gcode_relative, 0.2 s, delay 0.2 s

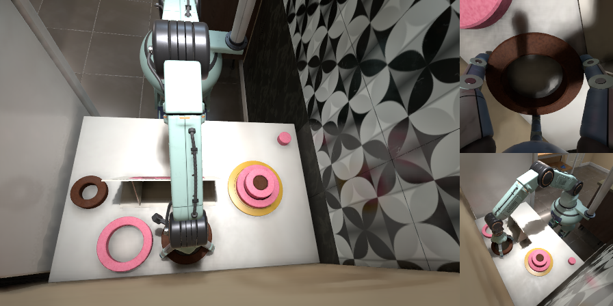R 613 36 28, 0 0 -100, -55 84 0, 142, tips 0 -84 145, 69 40 146, -69 39 147. Base. Camera 663 33 792, -39 17 -91, 5 98 17

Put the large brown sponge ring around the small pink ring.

G91 G1 X1.1 Y7.0 Z21.7 A0.0 B0.0 C0.0 S130.8
